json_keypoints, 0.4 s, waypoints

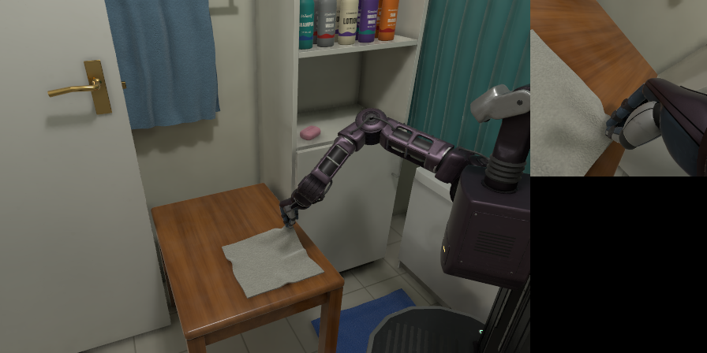R 561 -105 566, -2 0 -100, 81 -58 -2, 0, tips 13 28 103, 17 36 103, 3 41 105, -10 38 103, -23 40 92. Camera 239 829 1299, 34 -80 -49, -92 -38 -2
{"arm": {"points": [562.8, -105.5, 686.2, 552.9, -99.1, 566.3, 569.1, -110.8, 566.0], "thumb": [12.9, 28.2, 103.4], "index": [17.5, 36.0, 103.1], "middle": [3.5, 40.8, 105.3], "ring": [-10.5, 38.4, 102.5], "little": [-23.5, 39.9, 91.9]}}

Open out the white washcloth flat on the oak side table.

{"arm": {"points": [550.7, -97.0, 696.0, 541.4, -90.2, 576.1, 557.7, -102.4, 575.9], "thumb": [13.4, 36.1, 100.7], "index": [17.0, 33.3, 101.9], "middle": [3.8, 36.4, 103.2], "little": [-23.4, 39.9, 91.8]}}
